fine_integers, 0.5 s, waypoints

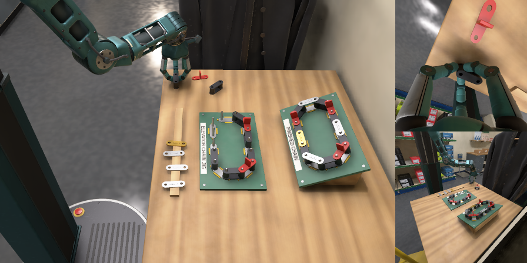R 376 338 19, -1 0 -100, 0 -100 0, 13, tips 0 -15 151, 12 7 151, -13 8 151. Base. Camera 398 -681 752, 4 71 -70, 100 -5 1
37597,33787,1915,-31414,15,113,1299,0,-1542,15103,1208,698,15096,-1301,751,15103,0,0,0

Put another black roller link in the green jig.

37676,33616,6703,-31417,14,109,34,0,-565,14656,-78,-37,14354,15,0,14352,11,0,1
